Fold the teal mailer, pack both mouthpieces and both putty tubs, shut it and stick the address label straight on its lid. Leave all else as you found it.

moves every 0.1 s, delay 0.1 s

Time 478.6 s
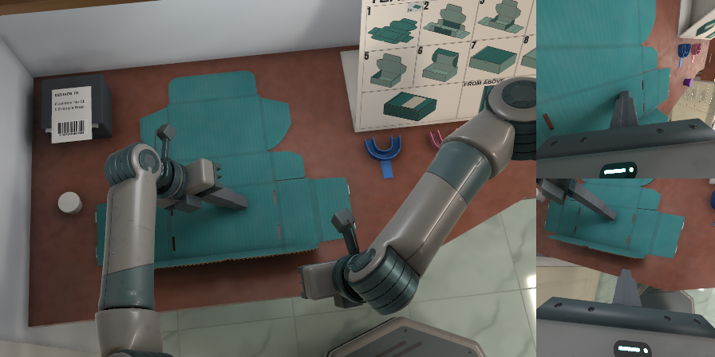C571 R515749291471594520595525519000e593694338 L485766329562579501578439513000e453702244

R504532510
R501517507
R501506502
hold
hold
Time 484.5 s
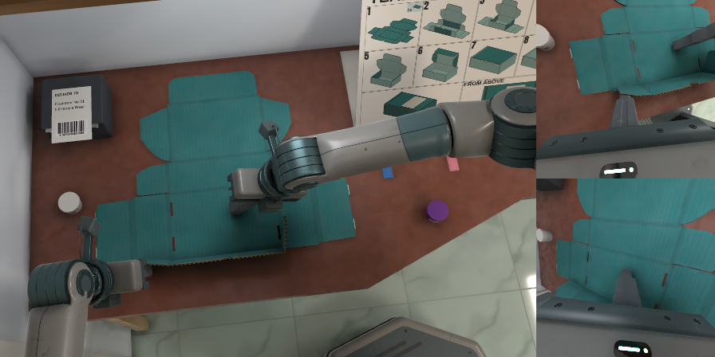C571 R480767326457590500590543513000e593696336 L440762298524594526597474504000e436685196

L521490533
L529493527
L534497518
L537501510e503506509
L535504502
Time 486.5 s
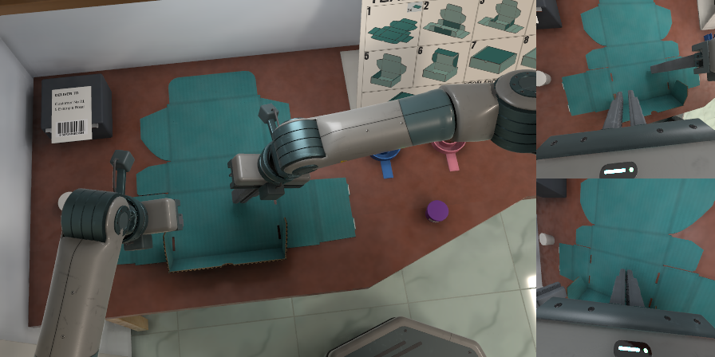C571 R484757331464593500592536512019e593690340 L454742316521595522597477506022e436685214

R547478545499500479532e497470511 L473511570483499512533
R552490540499500478536e498477508 L468519563484499512528
R548501528500500481500 L470526542488499510500
R540509516501500485500 L473529522493499508500
R527510506501500491500 L482523506
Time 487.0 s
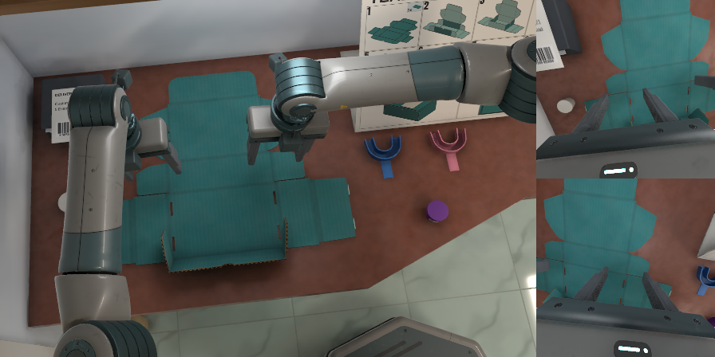C571 R502751347490599499599511512080e594679346 L443749340509600501599491511079e447683252

R515507501 L489514500
hold
L499502499501500502500
L501501500
hold
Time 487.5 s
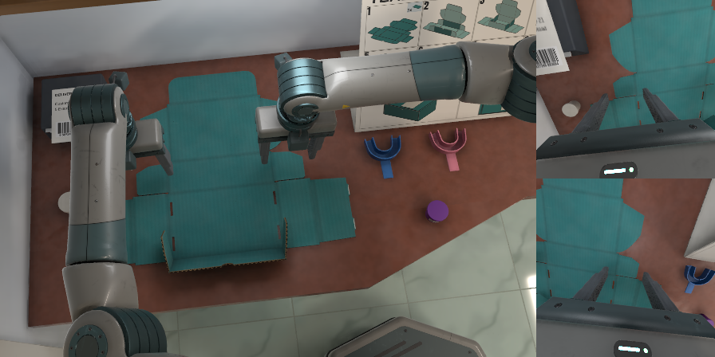C571 R507754348495600500599505512080e595679346 L439754341505600500599495511079e449684256

hold
hold
hold
R502499498 L502498498
hold
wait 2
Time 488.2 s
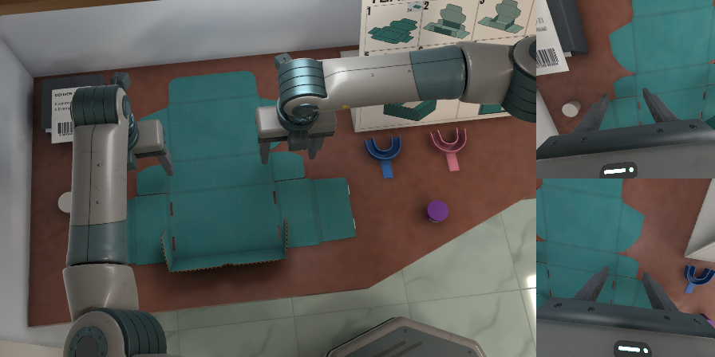C571 R507754348495600499599505512080e595679346 L439754341504600500599496511079e449684256

hold
R502514499 L503513499
R503527498500501499500 L504527498
R503535498 L505534498
R502531498 L504531498e508511504
R502525499 L503524499
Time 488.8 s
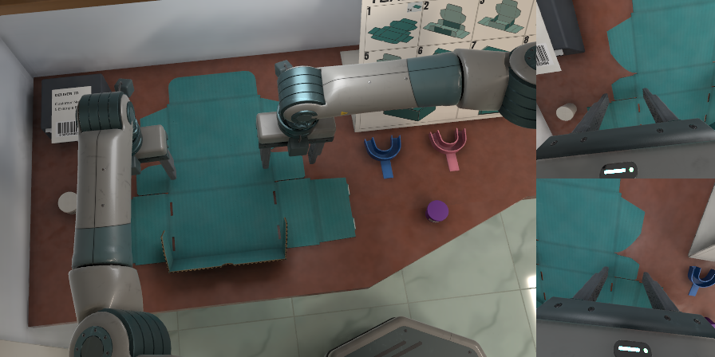C571 R507760348496600499599504511080e594682345 L440760340505600500599495511079e451687256

R501518499 L503518499
R499511499 L505511499
R496506498 L507505500
R493501499 L509501500
R491500498500500502500 L511500500501500499500
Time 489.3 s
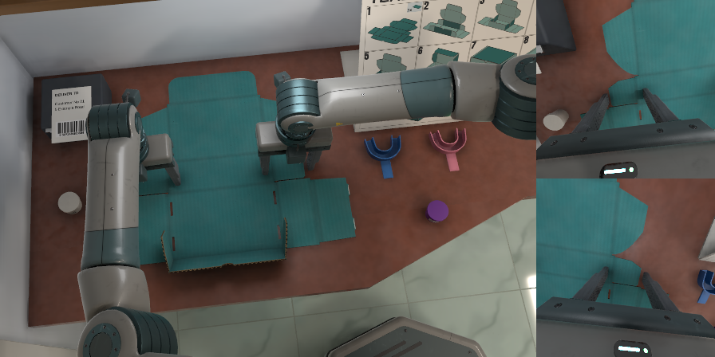C571 R507767348497600499599503511080e593685343 L441767340504600500599496511080e452689256

R493497498501500505500 L509497500503500496500
R495493499503500509500 L507493500505500492500
R496489499507499514500 L507489500509500488500
R496486498511498518500 L507486499513501485500
R496483496513498520500 L508483499517502483500
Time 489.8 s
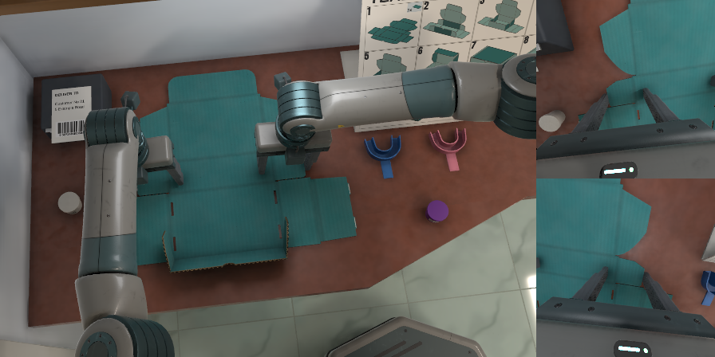C571 R505767348492600502599508511081e595685344 L442766340509600504599491511081e451690253

R495481494513497520500 L509482498517503484500
R493480494510498515500 L510481499514502488500
R491480496507498509494 L512481501509501493494
R488479497502499504500 L515481503503500497500
R483479497497500501476 L520481505498500499476
